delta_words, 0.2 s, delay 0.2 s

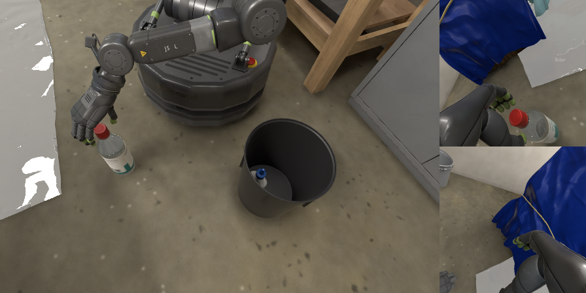R -375 188 305, 0 100 0, -33 0 -94, 96, tips 15 -12 123, 21 106 124, 4 106 125, -13 107 122, -28 104 102. L -272 556 350, 0 100 -1, 76 0 65, 56, tips 15 -11 124, 21 -82 125, 4 -82 125, -12 -83 122, -28 -84 109. Camera 807, 7 87 48, 100 -8 0

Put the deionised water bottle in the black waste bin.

R right 0 tipaway 0 L down 11 tipaway 0 close 1t500500500i500500500m499500500r500500500l500500500
